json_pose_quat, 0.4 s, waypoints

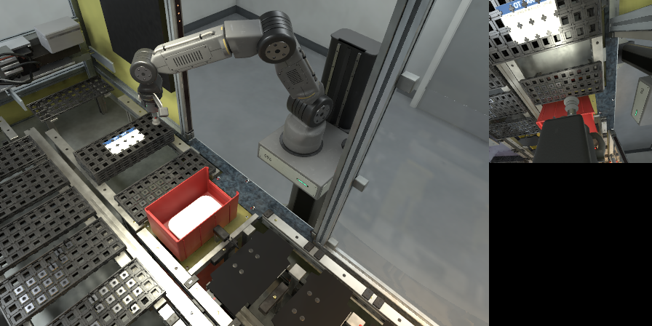R 485 -272 203, 0 0 -100, -100 0 0, 40. Base. Camera 887 472 922, -50 -45 -74, -70 71 4
{"arm": {"position": [0.485, -0.272, 0.203], "rotation": [0.000, 0.708, -0.706, 0.001], "gripper": 0.040}, "base": [0.000, 0.000, 0.000]}

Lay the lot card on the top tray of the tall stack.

{"arm": {"position": [0.404, -0.215, 0.257], "rotation": [0.001, 0.708, -0.706, 0.000]}}
